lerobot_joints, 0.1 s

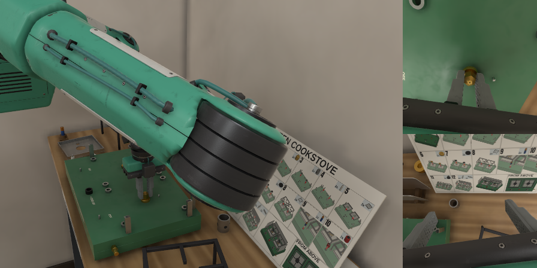R joints 58 65 -89 133 -152 67 -107, 480 -254 276, 54 7 -84, 13 -99 0, 110. L joints 61 14 -114 104 53 -70 -168, 354 -13 85, -1 -1 -100, 100 0 -1, 18. Torso joints 888. Base. Camera 32 -901 717, 45 79 -42, 87 -48 3
{"right_j1.pos": 57.8, "right_j2.pos": 65.0, "right_j3.pos": -88.8, "right_j4.pos": 133.4, "right_j5.pos": -151.7, "right_j6.pos": 66.9, "right_j7.pos": -106.9, "right_grip.pos": 100, "left_j1.pos": 60.8, "left_j2.pos": 14.1, "left_j3.pos": -113.6, "left_j4.pos": 103.6, "left_j5.pos": 53.0, "left_j6.pos": -70.0, "left_j7.pos": -167.8, "left_grip.pos": 16, "t1.pos": 888.4, "forward.pos": 0.0, "left.pos": 0.0, "turn_left.pos": 0.0}

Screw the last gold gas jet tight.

{"right_j1.pos": 57.8, "right_j2.pos": 65.0, "right_j3.pos": -88.8, "right_j4.pos": 133.4, "right_j5.pos": -151.7, "right_j6.pos": 66.9, "right_j7.pos": -106.9, "right_grip.pos": 100, "left_j1.pos": 61.0, "left_j2.pos": 14.1, "left_j3.pos": -113.7, "left_j4.pos": 103.6, "left_j5.pos": 53.1, "left_j6.pos": -69.9, "left_j7.pos": -168.2, "left_grip.pos": 10, "t1.pos": 888.4, "forward.pos": 0.1, "left.pos": 0.1, "turn_left.pos": 0.0}
